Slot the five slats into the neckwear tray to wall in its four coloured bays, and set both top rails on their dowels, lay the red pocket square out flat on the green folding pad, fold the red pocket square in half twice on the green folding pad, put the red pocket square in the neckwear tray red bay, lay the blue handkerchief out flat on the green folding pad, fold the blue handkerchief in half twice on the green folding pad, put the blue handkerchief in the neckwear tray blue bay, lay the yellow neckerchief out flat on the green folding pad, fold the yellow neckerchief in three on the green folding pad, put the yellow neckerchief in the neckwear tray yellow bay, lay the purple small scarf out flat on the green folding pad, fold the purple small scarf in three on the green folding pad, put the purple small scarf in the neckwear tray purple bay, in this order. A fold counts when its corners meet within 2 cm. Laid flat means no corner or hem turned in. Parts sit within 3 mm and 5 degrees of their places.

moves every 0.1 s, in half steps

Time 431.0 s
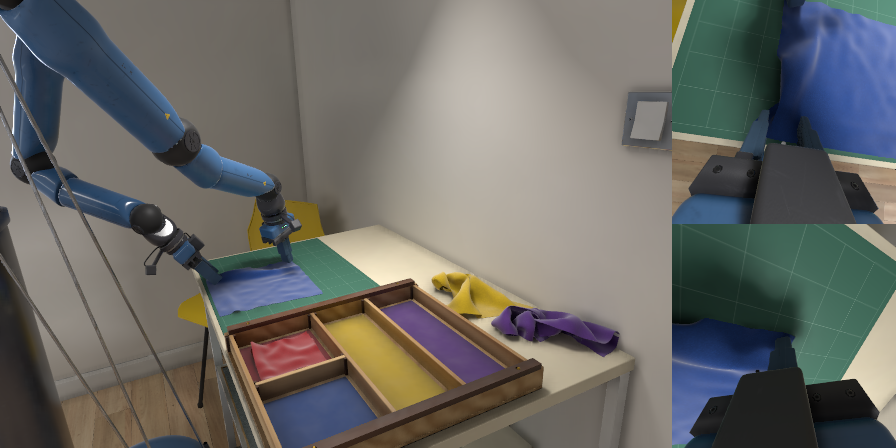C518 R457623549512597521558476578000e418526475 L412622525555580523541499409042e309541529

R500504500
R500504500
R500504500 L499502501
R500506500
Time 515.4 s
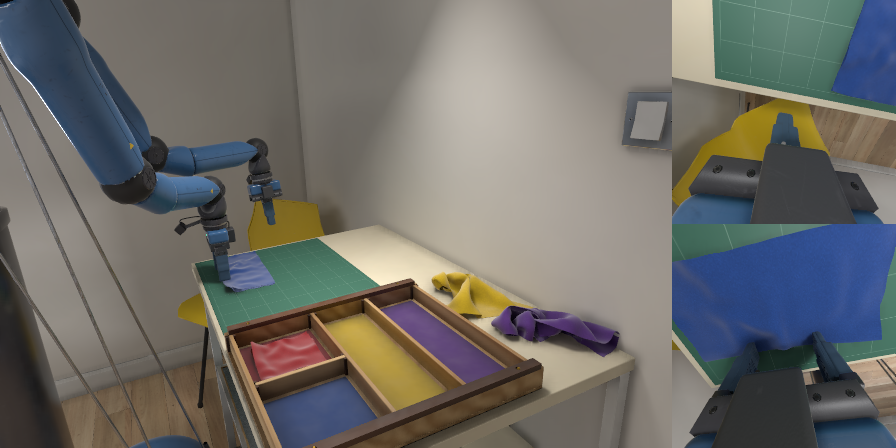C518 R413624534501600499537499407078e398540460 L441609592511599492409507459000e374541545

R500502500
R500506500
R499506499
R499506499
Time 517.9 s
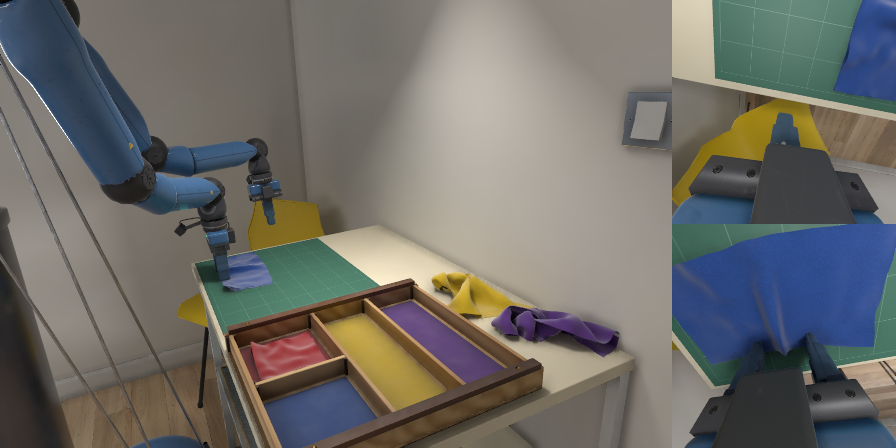C518 R413624534501600500537500407060e398540460 L441608592511599492409507460000e375541545

hold
hold
hold
R500506497499500501494
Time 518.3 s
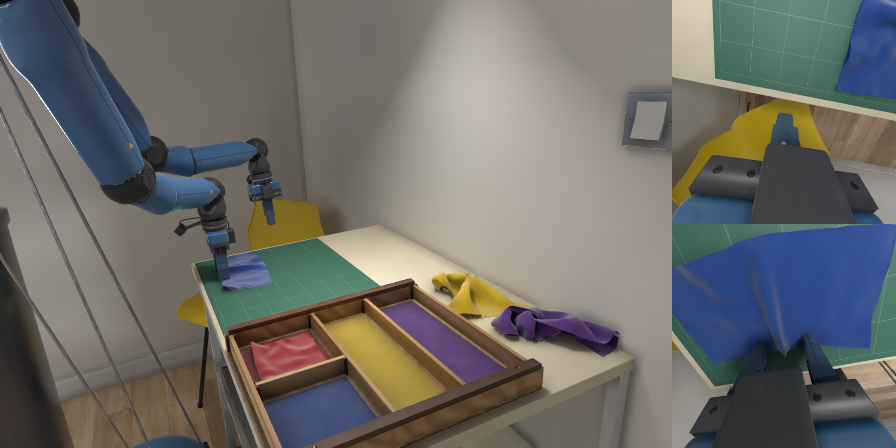C518 R413624534501600500537500407053e398540460 L441608592511599492409507460000e375541545

hold
R500506497500500500493
hold
R500508497
hold
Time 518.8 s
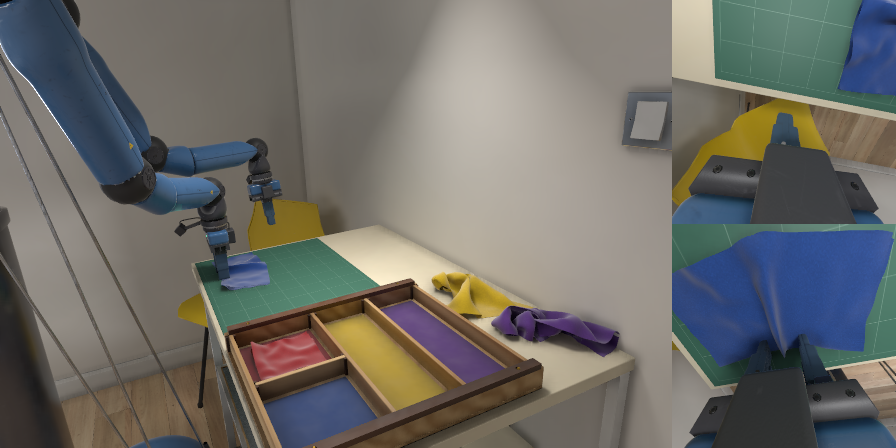C518 R413624534501600500537500407042e398540460 L441608592511599492409507459000e375541545

R500506497500500500494
hold
R499506499499500501493
hold
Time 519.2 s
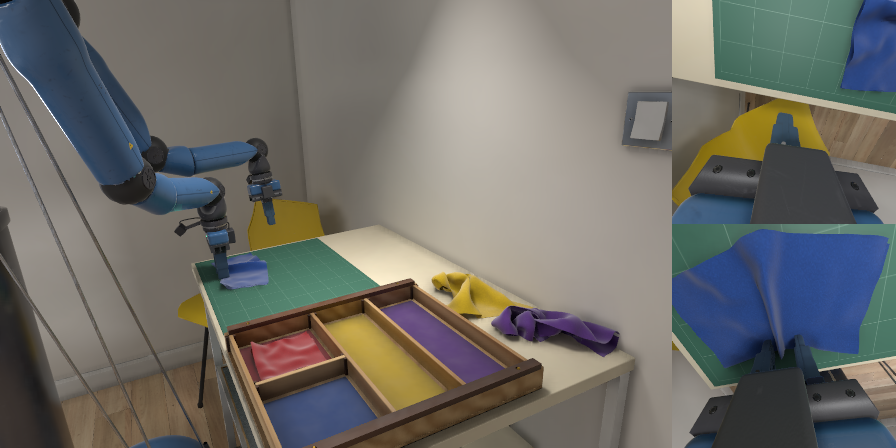C518 R413624534501600500537500407029e398540460 L441608592511599492409507460000e375541545

hold
R500508497
R500506497500500500494
hold
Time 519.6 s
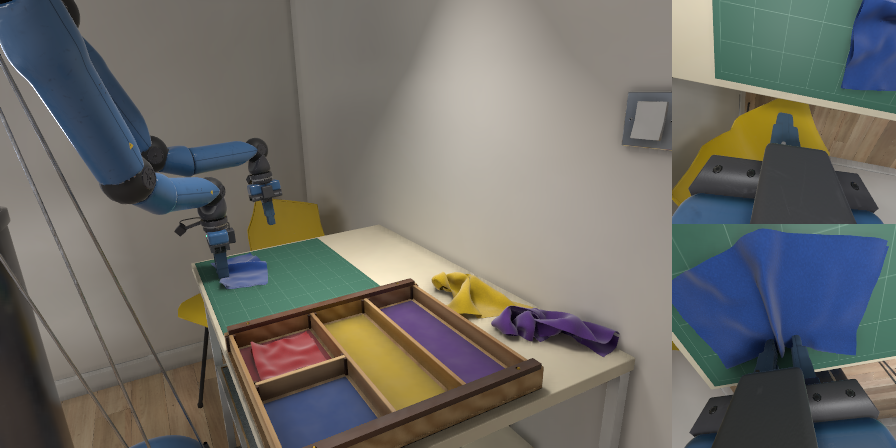C518 R413624534501600500537500407024e398540460 L441608592511599492409507460000e375541545

R499506499500500500493
hold
R500508497499500501494
hold
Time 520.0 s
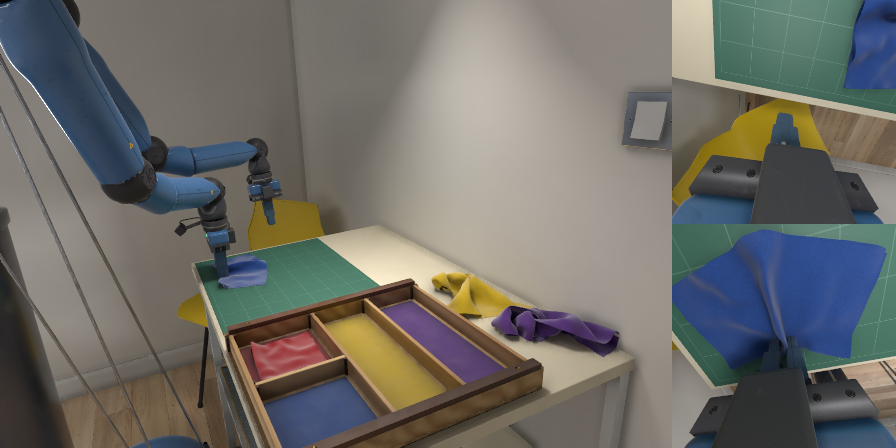C518 R413624534501600500537500407012e398540460 L441608592511599492409507460000e375541545

R500506497
hold
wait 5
R499502499
R500502497500500500518
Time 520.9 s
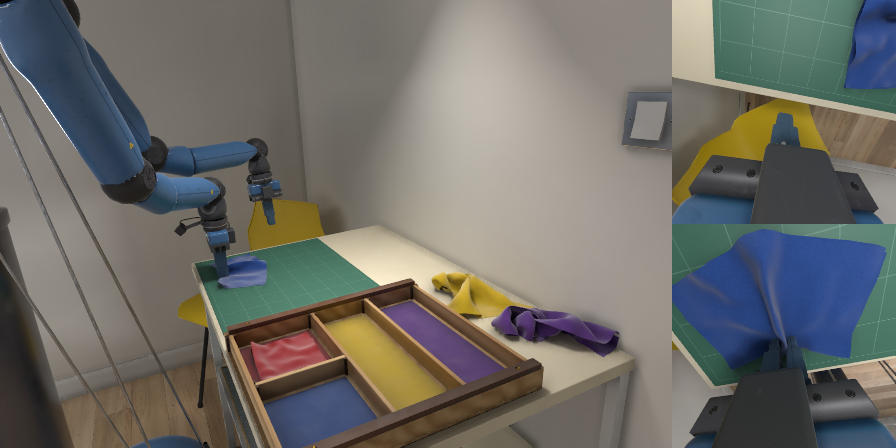C518 R413624534501600500537500407012e398540460 L441608592511599492409507459000e374541545

R500500497
R500496497500498500500
R503494500
R504494501
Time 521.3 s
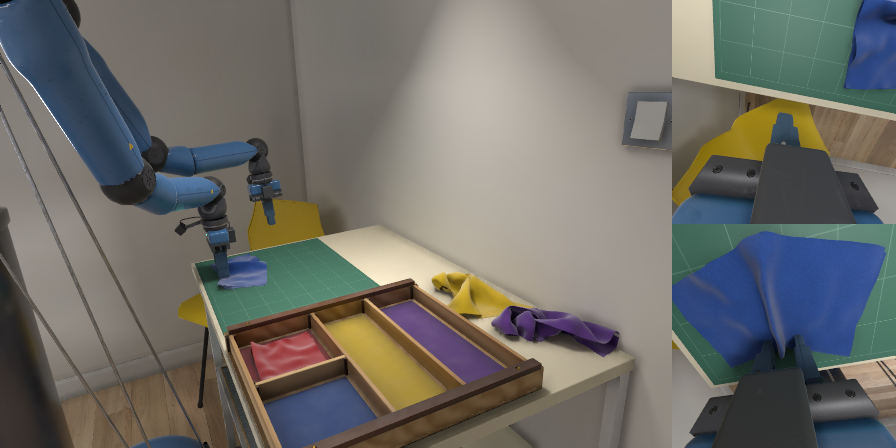C518 R414624534501600500538500407030e398541459 L441608592511599492409507460000e375541545

R509496502
R510498504
R512498505
R512498505
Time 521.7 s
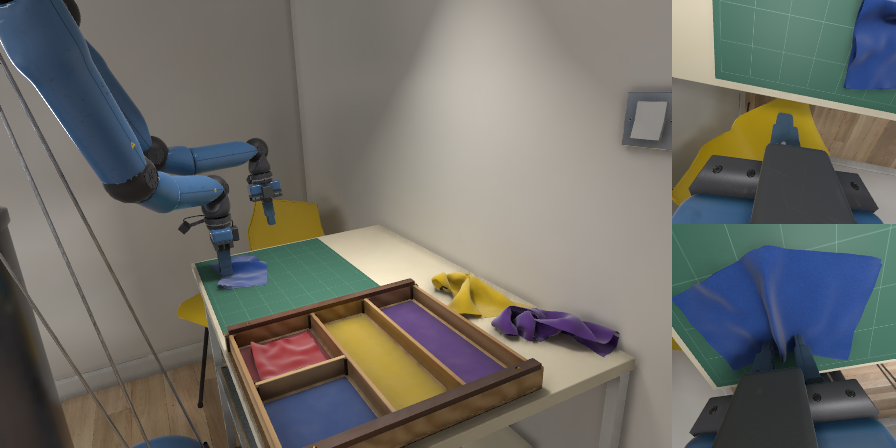C518 R416623535501600500538500407030e399540460 L441608592511599492409507460000e374541545

R513500506
R516500506
R517500508
R519500509
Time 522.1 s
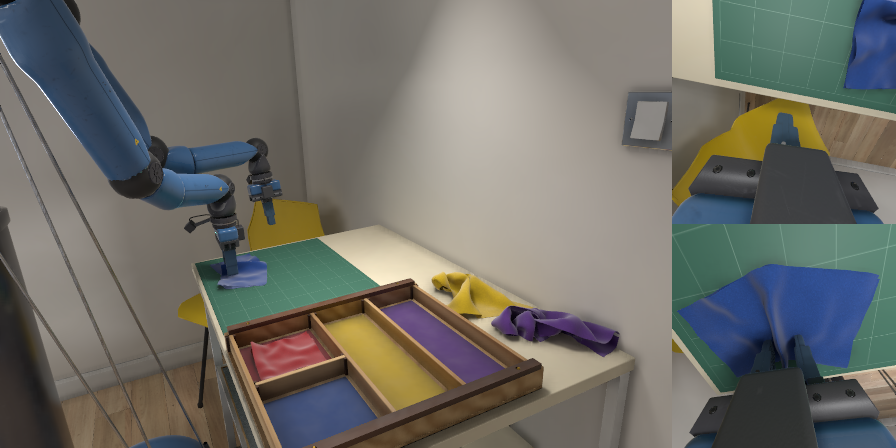C518 R420623536500600500538500407030e401539463 L441608592511599492409507459000e374541545

R519498509
R517498508
R516500506
R513500506
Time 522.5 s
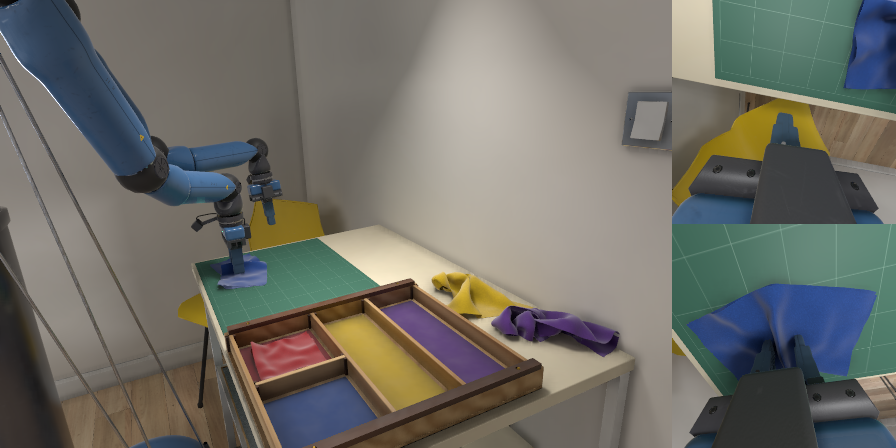C518 R424623538500600500538500407030e403537466 L441608592511599492409507459000e374541545

R509500505
R507500501
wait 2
R500500500
hold
